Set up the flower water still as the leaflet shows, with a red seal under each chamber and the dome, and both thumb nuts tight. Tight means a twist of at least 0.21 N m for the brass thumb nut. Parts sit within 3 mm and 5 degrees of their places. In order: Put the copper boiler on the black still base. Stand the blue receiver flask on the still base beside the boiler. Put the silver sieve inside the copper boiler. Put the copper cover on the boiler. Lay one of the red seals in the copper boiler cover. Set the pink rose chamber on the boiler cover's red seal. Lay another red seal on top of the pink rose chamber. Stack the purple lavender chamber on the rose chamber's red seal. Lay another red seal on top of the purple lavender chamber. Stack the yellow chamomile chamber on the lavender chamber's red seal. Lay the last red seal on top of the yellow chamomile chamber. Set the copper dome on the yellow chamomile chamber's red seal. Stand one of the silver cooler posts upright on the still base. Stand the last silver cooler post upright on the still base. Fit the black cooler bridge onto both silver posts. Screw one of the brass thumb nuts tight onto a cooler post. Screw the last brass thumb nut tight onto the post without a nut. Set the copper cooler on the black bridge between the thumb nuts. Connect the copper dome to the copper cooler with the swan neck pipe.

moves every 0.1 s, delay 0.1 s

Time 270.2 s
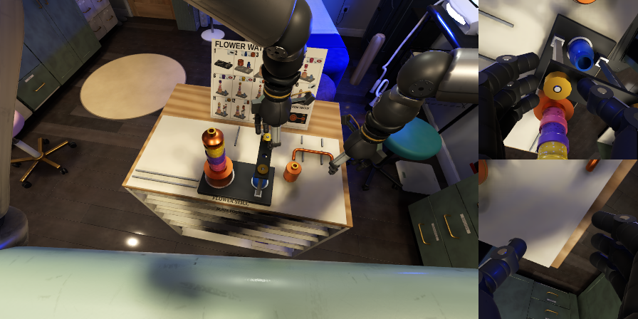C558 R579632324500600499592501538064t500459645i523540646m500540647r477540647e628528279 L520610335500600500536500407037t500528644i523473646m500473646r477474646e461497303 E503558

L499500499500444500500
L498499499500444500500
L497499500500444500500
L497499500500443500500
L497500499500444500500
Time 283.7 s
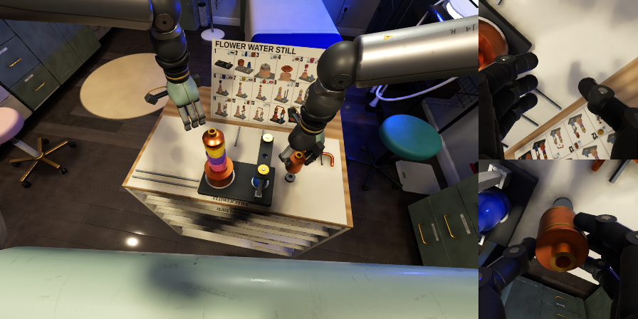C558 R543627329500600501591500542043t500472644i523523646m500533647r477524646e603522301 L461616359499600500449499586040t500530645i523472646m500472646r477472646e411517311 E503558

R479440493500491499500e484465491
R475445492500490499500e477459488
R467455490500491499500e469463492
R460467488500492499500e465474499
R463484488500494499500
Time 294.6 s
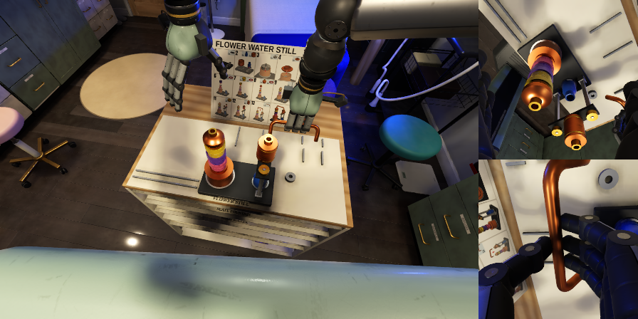C558 R540611349502599515482515403005t500487644i523510647m500510646r477510646e598518302 L476581350500600500576500566126t500576644i523426647m500426647r477426647e422491297 E503558

R456456478521500496500e462453489
R456457475521500496500e452450485
R456461472521500496500e440448477
R457464468521499496500e429447466
R460470465520500497500e427456460
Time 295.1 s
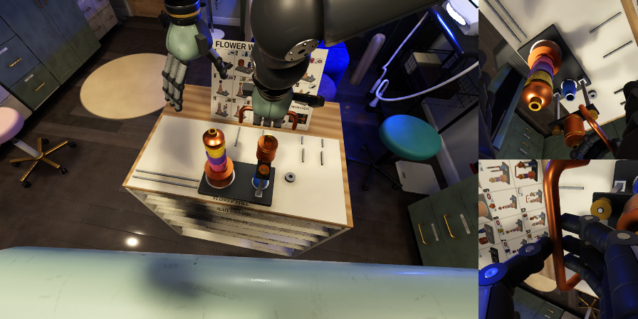C558 R516588338509585552485553417005t500487644i523510647m500510646r477510646e575492294 L476581350500600500576500566126t500576644i523426647m500426647r477426647e422491297 E503558

R465477465517500497500e434473465
R472487471512500498500e446489475
R480497480508500499500
R491506490504500499500
R499511496502500500500
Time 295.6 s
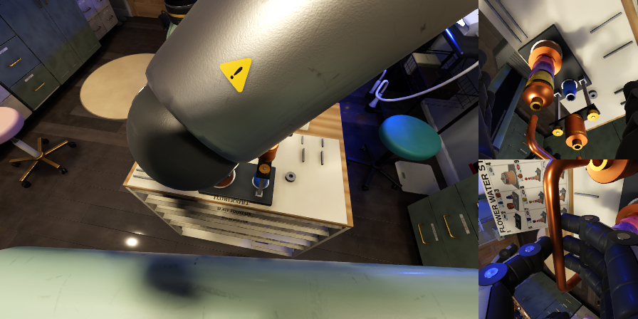C558 R501581324512569572488573432005t500487644i523510647m500510646r477510646e543478278 L476581351500600500576500566126t500576644i523426647m500426647r477426647e423491298 E503558

R501508498
hold
R501499498
hold
hold
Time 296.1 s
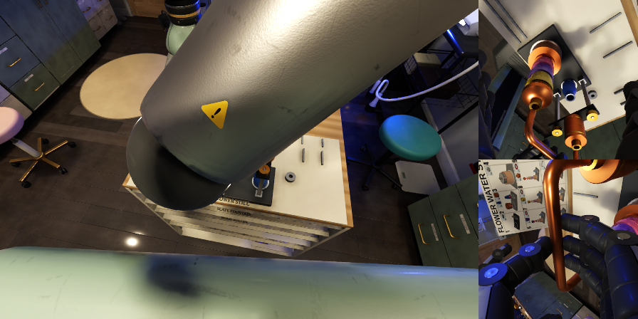C558 R500583324512568572488573433005t500487644i523510647m500510646r477510646e539480278 L476581350500600500576500566126t500576644i523426647m500426647r477426647e422491298 E503558

hold
R501500500
R502500501
Rt500521489i500487494 L502499499
hold
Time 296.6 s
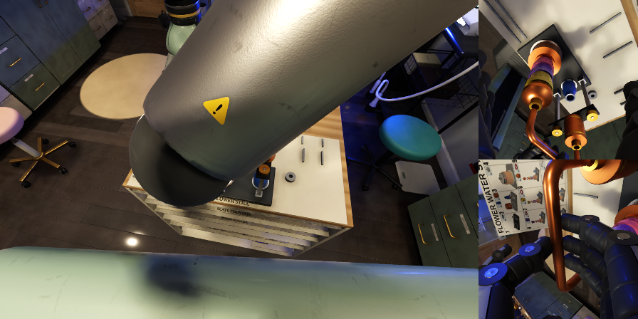C558 R501584324512568572488573433005t500487644i523510647m500510646r477510646e539480279 L476581351500600500576500566126t500576644i523426647m500426647r477426647e423491298 E503558

hold
hold
hold
R501500501499501501500
R501501502497501502500
R501503501
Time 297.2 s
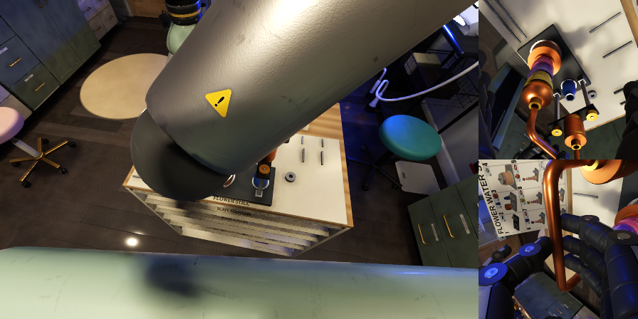C558 R501584325512570571486572432005t500487644i523510646m500510646r477510646e541480280 L476581351500600500576500566126t500576644i523426647m500426647r477426647e423491298 E503558

R501504500
R501504498
R500504498 L500499498
R501504498
R501504499
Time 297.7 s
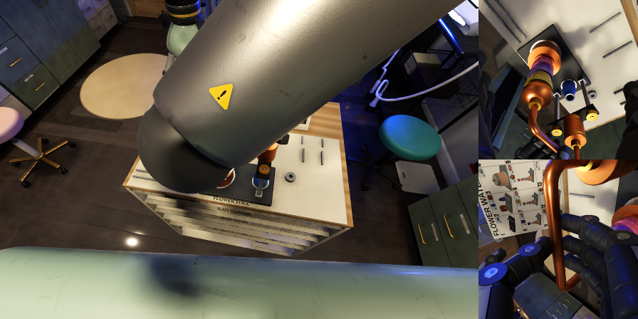C558 R501587325512570570486571431005t500487644i523510646m500510646r477510646e540481281 L476581351500600500576500566126t500576644i523426647m500426647r477426647e423491298 E503558

R501504499
R501504499
hold
hold
hold
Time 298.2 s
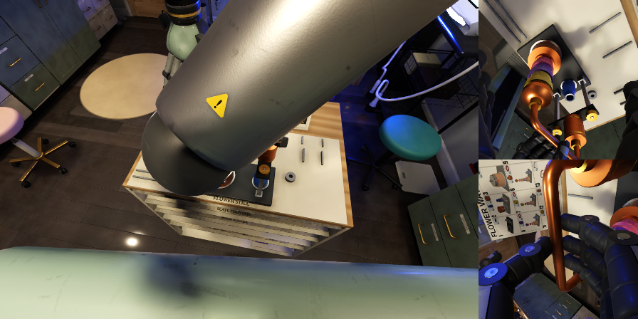C558 R501588325512570570486571431005t500487644i523510646m500510646r477510646e539482282 L476581351500600500576500566126t500576644i523426647m500426647r477426647e423491298 E503558

hold
hold
Rt500515493i500491496m500491496r500491496
Rt500505498i500497499m500497499r500497499
Rt500499500i500501500m500501500r500501500
hold
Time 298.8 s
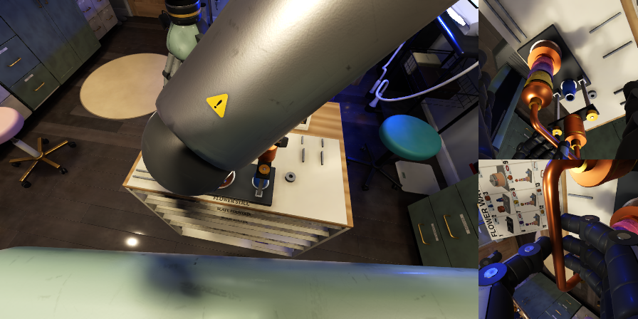C558 R501588325512570570486571431007t500486644i523510647m500511646r477511646e539482282 L476581351500600500576500566126t500576644i523426647m500426647r477426647e423491298 E503558

Ri500501500m500501500r500501500
Rt500499500m500501500r500501500
Rt500497500i500503500m500503500r500503500
Rt500492500i500509500m500508500r500508500
Rt500489500i500512500m500511500r500510500
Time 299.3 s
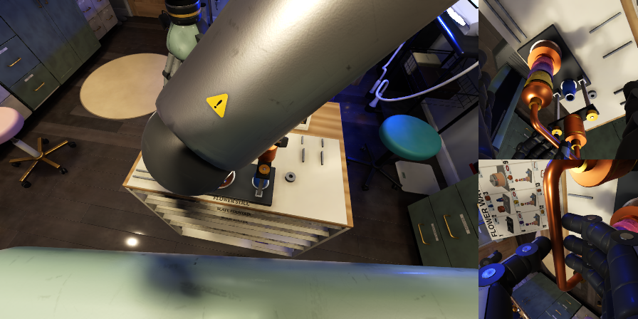C558 R501588325512570570486571431012t500484645i523513647m500514647r477514647e539482282 L476581351500600500576500566126t500576644i523426647m500426647r477426647e423491298 E503558

Rt500490500i500511500m500510500r500510500
Rt500494500
hold
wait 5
R501499498
R500499498499500500500t500499500i500501500m500501500r500501500
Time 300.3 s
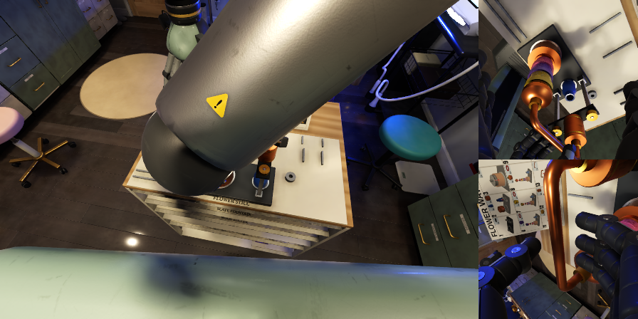C558 R501588325512570570486571431033t500474645i523525647m500525647r477525647e539482282 L476581351500600500576500566126t500576644i523426647m500426647r477426647e423491298 E503558

R500497498496500501500
R501496497491500502500t500498500i500502500m500502500r500502500
R502494497486500502500t500497500i500502500m500503500r500503500
R502492498483500503500t500498500m500502500r500502500
R501489497482500504500t500495500i500504500m500505500r500504500
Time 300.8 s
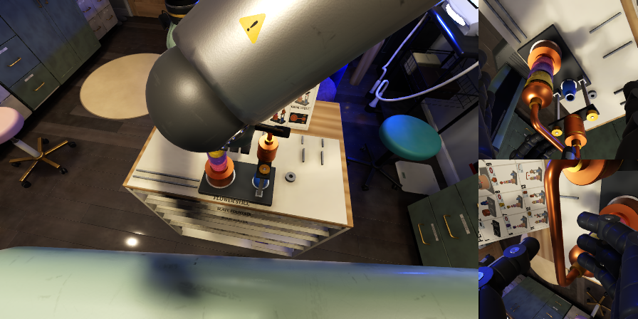C558 R501586324509583555484556419038t500471645i523527647m500527647r477528647e552482285 L476581351500600500576500566126t500576644i523426647m500426647r477426647e423491298 E503558

R501486497481500504500t500498500i500502500m500502500r500501500e534503505
R502484498481500503500t500496500i500504500m500504500r500504500
R504483499481500503500t500499500i500501500m500501500r500501500
R511483500481500503500t500495500i500504500m500504500r500505500
R520483501482500503500t500493500i500507500m500507500r500507500
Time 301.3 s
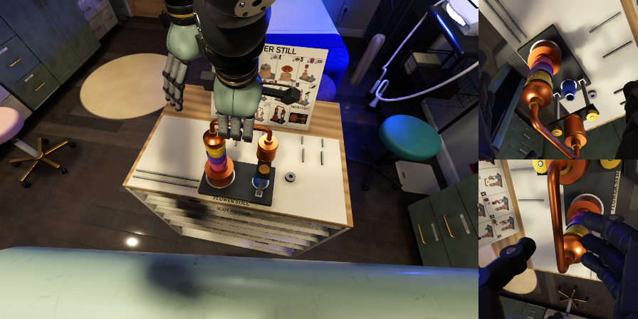C558 R503578323504597523482523404045t500468645i523531647m500531647r477531647e569484287 L476581351500600500576500566126t500576644i523426647m500426647r477426647e423491298 E503558

R530484500485500503500t500493500r500507500
R539485499487500502500
R545486497490500501500t500497500e534501487
R550488496493501501500e536500482
R550491494
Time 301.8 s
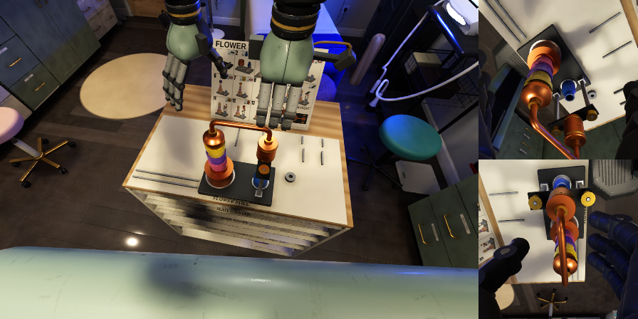C558 R521571322500600502481502402058t500461645i523537647m500537647r477537647e584485284 L476581350500600500576500566126t500576644i523426647m500426647r477426647e422491297 E503558

R546493494m500501500
R536497494
R526499495
R517500497
R510499498
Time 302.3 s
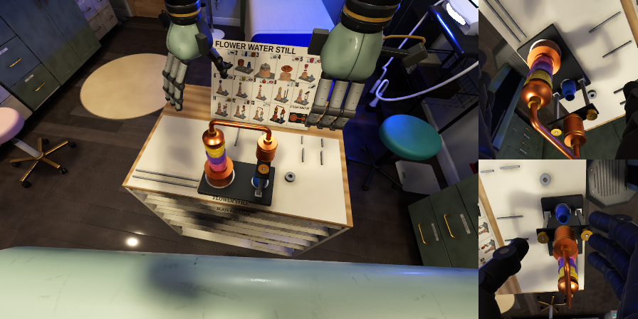C558 R542569320499600500481500402059t500461645i523537647m500538647r477538647e602487274 L476580351500600500576500566126t500576644i523426647m500426647r477426647e422491298 E503558

hold
R500499499
hold
hold
hold
hold
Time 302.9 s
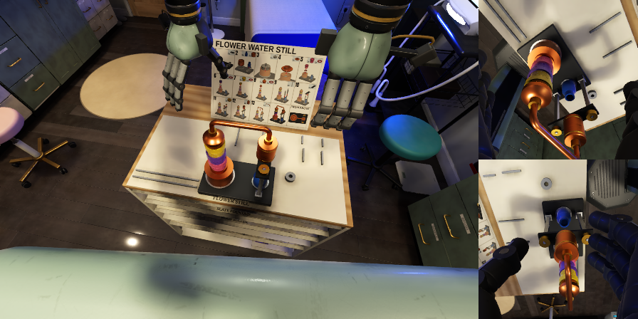C558 R543569320500600500481500402059t500461645i523537647m500538647r477538647e603488274 L476580351500600500576500566126t500576644i523426647m500426647r477426647e422491298 E503558

hold
R498499498
hold
hold
hold
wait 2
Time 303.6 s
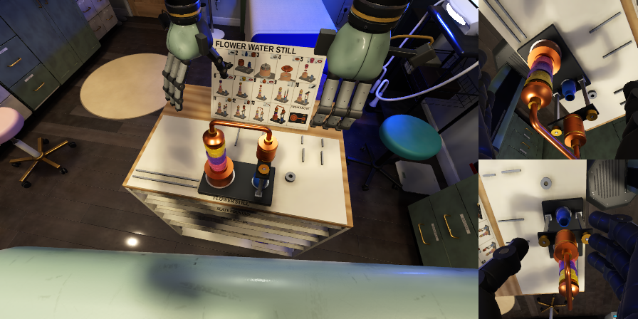C558 R542569320500600500481500402059t500461645i523537647m500538647r477538647e602487274 L476580351500600500576500566126t500576644i523426647m500426647r477426647e422491298 E503558

hold
hold
hold
hold
hold
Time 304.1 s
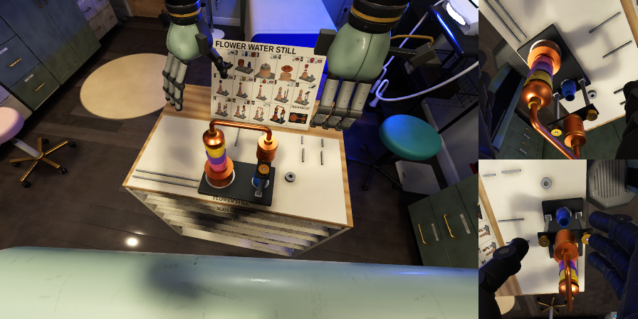C558 R542569320500600500481500402059t500461645i523537647m500538647r477538647e602487274 L476580351500600500576500566126t500576644i523426647m500426647r477426647e422491298 E503558

done
